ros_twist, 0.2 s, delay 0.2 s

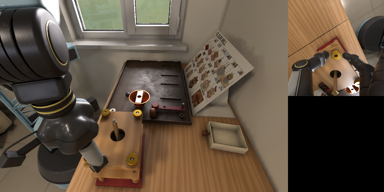R 694 -97 1024, 1 -1 -100, -100 7 -1, 38, tips 0 -32 176, 30 123 158, 0 29 178, -30 124 158. Camera 912 -141 1364, -46 60 -66, 81 59 -3

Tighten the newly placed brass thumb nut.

twist: {linear: {x: -0.001, y: 0.002, z: 0.000}, angular: {x: 0.00, y: 0.02, z: 1.85}}
gripper: {position: 0.038}
thumb: {thumb_x: 0.000, thumb_y: 0.000, thumb_z: 0.000}
index: {index_x: 0.000, index_y: 0.000, index_z: 0.000}
middle: {middle_x: 0.000, middle_y: 0.000, middle_z: 0.000}
ring: {ring_x: 0.000, ring_y: 0.000, ring_z: 0.000}
